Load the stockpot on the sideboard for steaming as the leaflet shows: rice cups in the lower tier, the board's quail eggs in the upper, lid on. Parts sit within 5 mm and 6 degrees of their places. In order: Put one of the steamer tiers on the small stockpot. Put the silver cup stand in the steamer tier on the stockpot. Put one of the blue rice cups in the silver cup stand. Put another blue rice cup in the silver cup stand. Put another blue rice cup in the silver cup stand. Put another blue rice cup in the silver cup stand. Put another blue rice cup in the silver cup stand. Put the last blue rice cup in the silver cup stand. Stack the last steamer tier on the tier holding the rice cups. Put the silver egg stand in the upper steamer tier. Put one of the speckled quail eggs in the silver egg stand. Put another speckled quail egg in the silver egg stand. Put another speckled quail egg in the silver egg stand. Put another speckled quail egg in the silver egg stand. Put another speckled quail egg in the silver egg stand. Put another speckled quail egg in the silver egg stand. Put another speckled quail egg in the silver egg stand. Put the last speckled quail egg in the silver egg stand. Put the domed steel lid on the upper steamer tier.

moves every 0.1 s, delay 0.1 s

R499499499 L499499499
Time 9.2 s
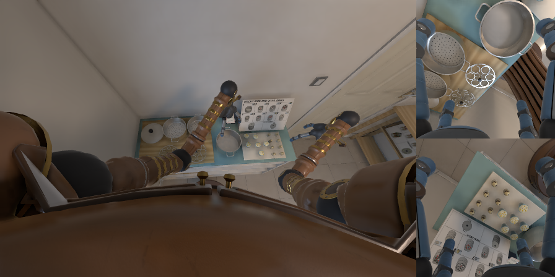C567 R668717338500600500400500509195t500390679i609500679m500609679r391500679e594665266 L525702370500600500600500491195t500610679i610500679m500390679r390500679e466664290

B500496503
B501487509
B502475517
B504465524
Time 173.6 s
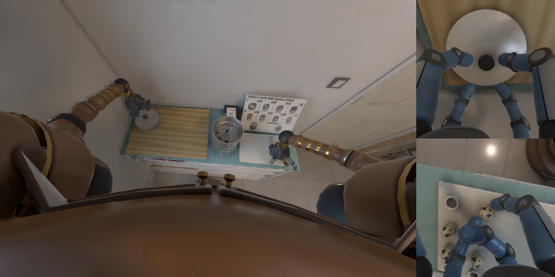C567 R624753318515597481426524562096t500359658i525500679m500474613r475500679e657617264 L370732406500600500564500423064t500542679i541500679m500459679r459500679e365619310

hold
Rr507500500
Ri496500499
Ri494500498r503501500
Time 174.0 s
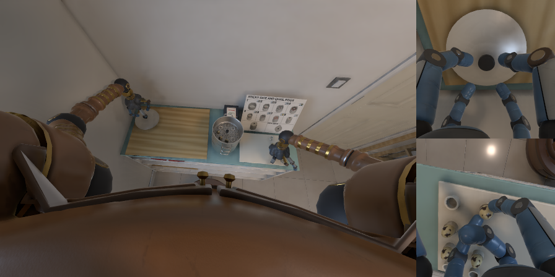C567 R624753318515597481426524562096t500359658i520500680m500474613r481500679e657617264 L370733406500600500564500423064t500542679i541500679m500459679r459500679e365619310

Ri492500497r505501499
Ri490500496r507501498
Ri489501495r508501497
Ri488501494r509501495
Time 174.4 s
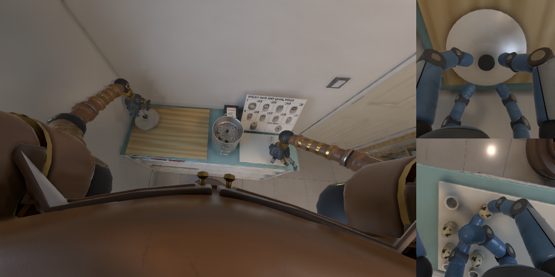C567 R624752318515597481426524562096t500359658i518500680m500474613r481500680e657617264 L370733406500600500564500423064t500542679i541500679m500459679r459500679e365619310

Ri487501493
hold
hold
R501499499
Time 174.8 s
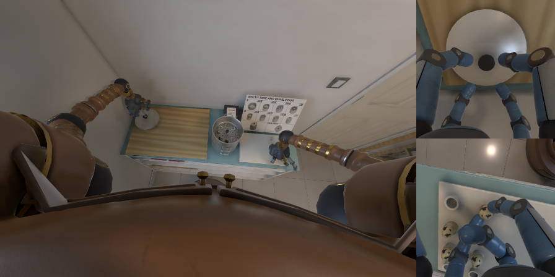C567 R624752318515597481426524562096t500359658i518500680m500474613r481500680e657617264 L370733406500600500564500423064t500542679i541500679m500459679r459500679e365619310

R501498499
R500498499
R500497499
R500494499
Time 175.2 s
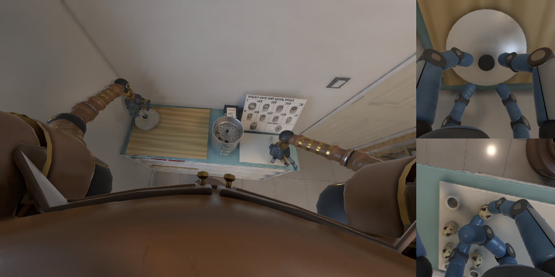C567 R625752318515597481426524562096t500359658i517501679m500474613r481501680e657616264 L370733406500600500564500423064t500542679i541500679m500459679r459500679e365619310

R500490499
R500483499
R500475499
R499463500
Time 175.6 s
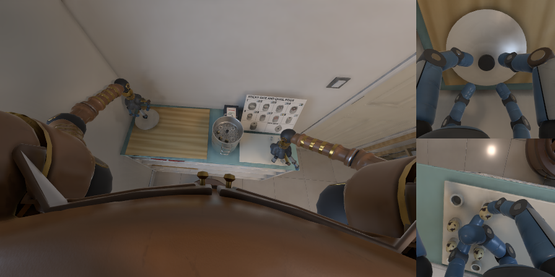C567 R625746318515597481426524562096t500359658i517501679m500474613r480501680e659614263 L370732406500600500564500423064t500542679i541500679m500459679r459500679e365619310

R498453500
R496448500e513470500
R492448501e511471503
R487449504e508475507
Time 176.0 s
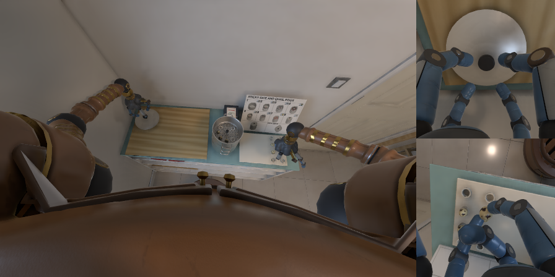C567 R622723319516597482426524562096t500359658i517501679m500474613r480501680e665599261 L370732406500600500564500423064t500542679i541500679m500459679r459500679e365619310

R482451505e505479510
R476455507e502483516
R470459509499501500500
R463465511
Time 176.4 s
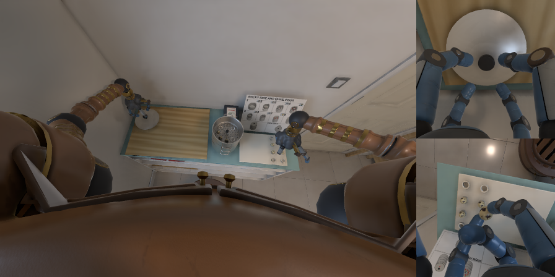C567 R612703322516597481426524563096t500359658i517501679m500474613r480501680e667591265 L370732406500600500564500423064t500542679i541500679m500459679r459500679e365619310

R458471512
R454479513
R451486514e481511543
R449492514e477514545
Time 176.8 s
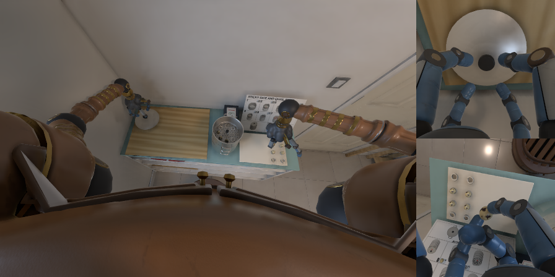C567 R596694327516597481426524563096t500359658i517501679m500474613r480501680e664593276 L370732406500600500564500423064t500542679i541500679m500459679r459500679e365619310

R449496515500501501500e474515544
R450499515
R450500514
R450501513
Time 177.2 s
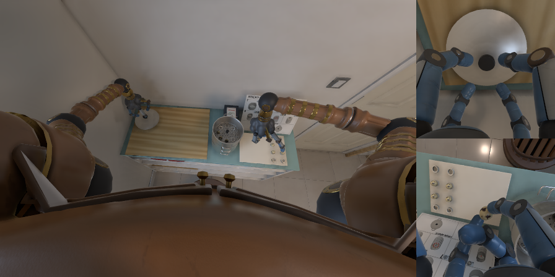C567 R573692333515597480427524564096t500359658i517501679m500474613r480501680e653599294 L370733405500600500564500423064t500542679i541500679m500459679r459500679e365619310

R451501514
R451502514
R454503513500501500500e463511533
R465505510e470508525
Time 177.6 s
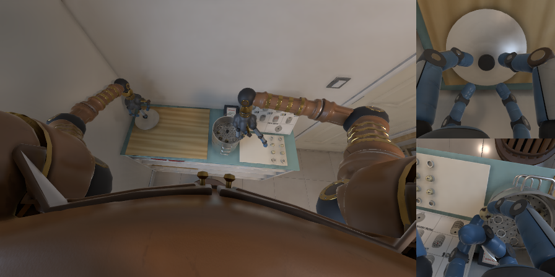C567 R551693340515597480427525564096t500359658i517501679m500474613r480501680e637606310 L370733405500600500564500423064t500542679i541500679m500459679r459500679e365619310

R478507506e480507514
R490504502
hold
R502500498501500501500
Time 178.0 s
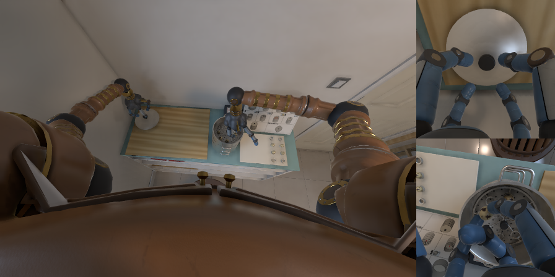C567 R543695342515597479428525564096t500359658i517501679m500474613r480501680e628609317 L370733405500600500564500423064t500542679i541500679m500459679r459500679e366619309

hold
R501501499501500500500
R500507499502501499500
R500516498502503497500
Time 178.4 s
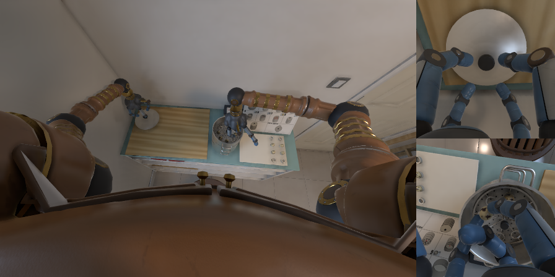C567 R543697342515597481428524565096t500359658i517501679m500474613r480501680e627610317 L370733405500600500564500423064t500542679i541500679m500459679r459500679e365619310

R500526498502503497500
R501532499501502497500
R501528499
R501521498501500500500e494506500
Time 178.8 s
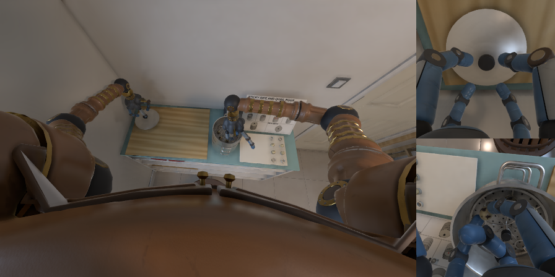C567 R543709342519596481431527568096t500359658i517501679m500474613r480501680e623616317 L370733405500600500564500423064t500542679i541500679m500459679r459500679e366619309

R501514498
R501509498
R501504499
hold
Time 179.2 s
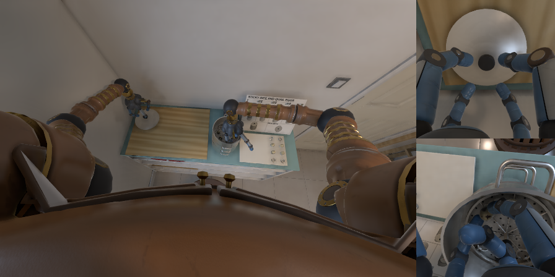C567 R543714342519597482431526568096t500359658i517501679m500474613r480501680e623617316 L370733405500600500564500423064t500542679i541500679m500459679r459500679e366619310

hold
Ri507500500r497500500
Rr494500500
Ri507500500r493500500
Ri508500500r495500500
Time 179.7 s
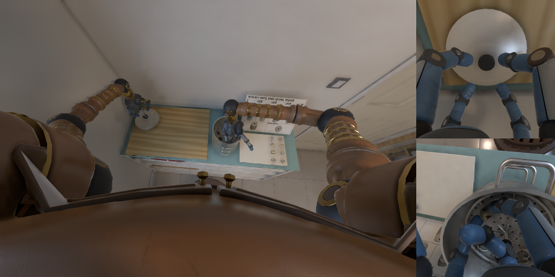C567 R543714342519597482431526568096t500359658i520501679m500474613r479501680e623617316 L370733405500600500564500423064t500542679i541500679m500459679r459500679e366619310

Ri503500500r499499500
Ri501499500r501499499
hold
hold
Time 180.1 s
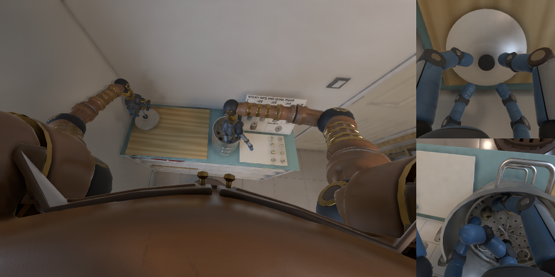C567 R543714342519597482431526568096t500359658i526500679m500474613r475500679e623617316 L370733405500600500564500423064t500542679i541500679m500459679r459500679e366619310

hold
R501500499499499501500
R501500500497498502500
R501500500496498503500
R501499500495498503500
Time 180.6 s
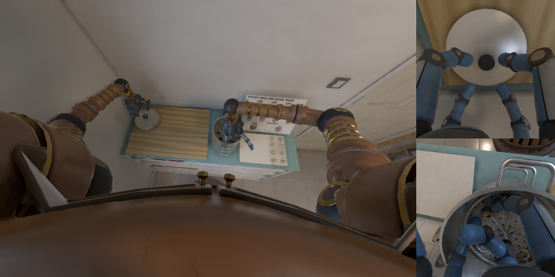C567 R542714342517596479429526565096t500359658i525500679m500474613r475500679e623617316 L370733405500600500564500423064t500542679i541500679m500459679r459500679e366619310

R501500500496498503500
R501500499497498503500
hold
hold
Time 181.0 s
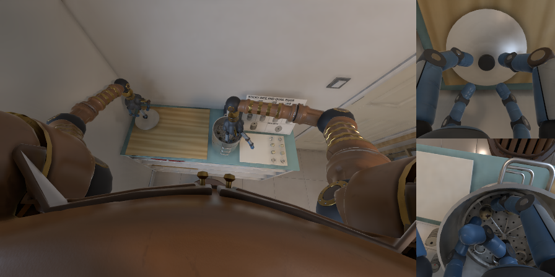C567 R542714342514596475426527562096t500359658i525500679m500474613r475500679e623617316 L370733405500600500564500423064t500542679i541500679m500459679r459500679e366619309

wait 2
Ri493500500r507500500
hold
Ri493500500
Rr505500499
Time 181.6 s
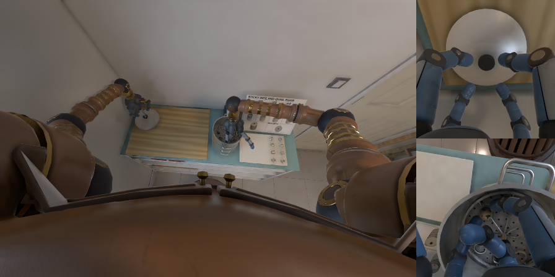C567 R542714343514596475426527562096t500359658i520500679m500474613r480500680e623617316 L370733405500600500564500423064t500542679i541500679m500459679r459500679e366619310

Ri496500500
Ri494500499r506499498
Ri493500498r507499497
Ri491500496r508499496
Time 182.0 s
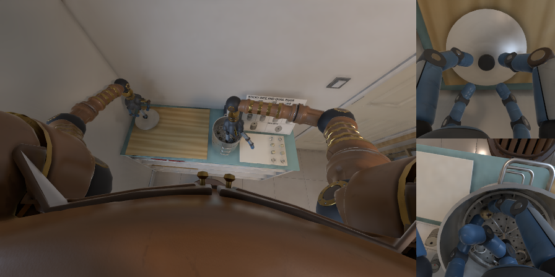C567 R542714343514596475426527562096t500359658i519500680m500474613r481500680e623617316 L370733405500600500564500423064t500542679i541500679m500459679r459500679e366619310

R501500499i490500495r509499495
Ri491500495r510499494
hold
hold
hold
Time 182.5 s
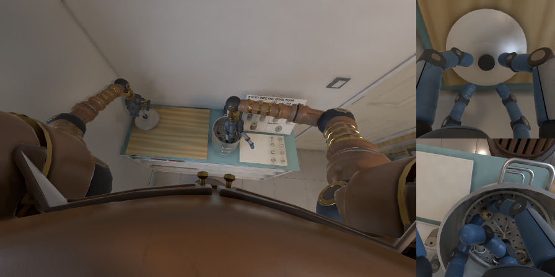C567 R542714343514596475426527562096t500359658i518500680m500474613r482499679e623617316 L370733405500600500564500423064t500542679i541500679m500459679r459500679e366619310

R501497499
R501496499
R502496499503500500500
R501497498507501500500
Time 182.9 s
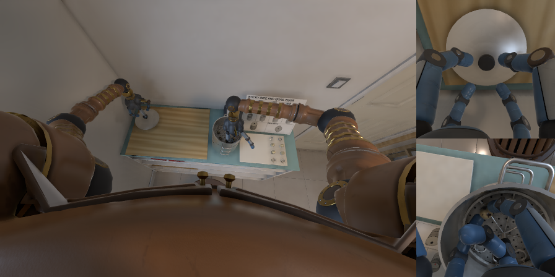C567 R542713343514596475426527562096t500359658i519500680m500474613r482499679e623617316 L370733405500600500564500423064t500542679i541500679m500459679r459500679e366619310

R501498498508501500500
R501500498507501500500
R501502498505501501500
R501503499
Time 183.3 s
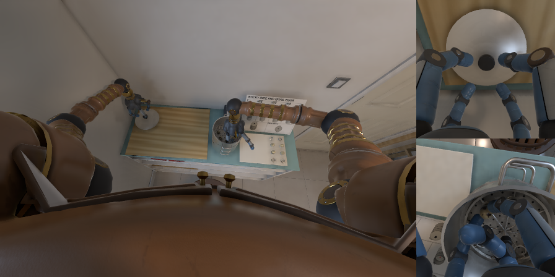C567 R543713343514598485427520566096t500359658i519500680m500474613r482499679e627617313 L370733405500600500564500423064t500542679i541500679m500459679r459500679e366619310

R501504500
hold
R501501498
hold
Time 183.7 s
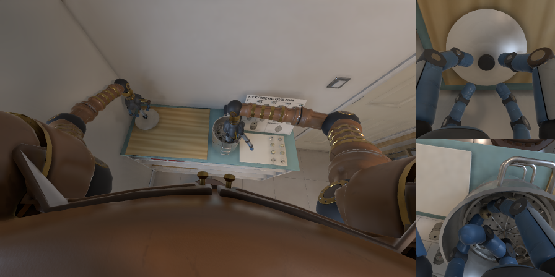C567 R542714343513598486427519566096t500359658i519499680m500474613r482499679e626617313 L370733405500600500564500423064t500542679i541500679m500459679r459500679e366619310

hold
Ri498501498r501503500
Ri507501500r494501500
Rr493501500
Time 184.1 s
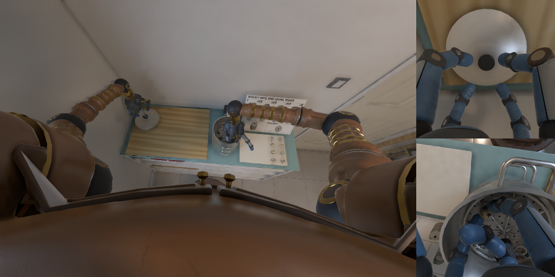C567 R543714343513598486427519566096t500359658i520500679m500474613r481500679e627618313 L370733405500600500564500423064t500542679i541500679m500459679r459500679e366619310

Ri507500500r493499500
hold
R501499499i501500500r498500500
Ri499500500r500501500
hold
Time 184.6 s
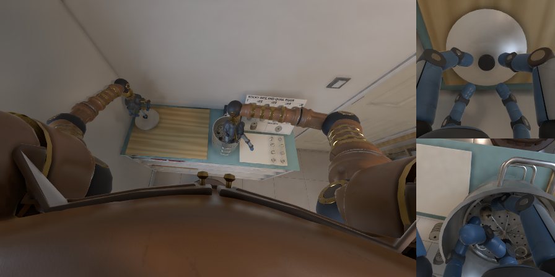C567 R543714343513598486427519566096t500359658i525500679m500474613r475500679e627618313 L370733405500600500564500423064t500542679i541500679m500459679r459500679e366619310

hold
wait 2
R501489499
R501476499e503488507
R505464499e508481507
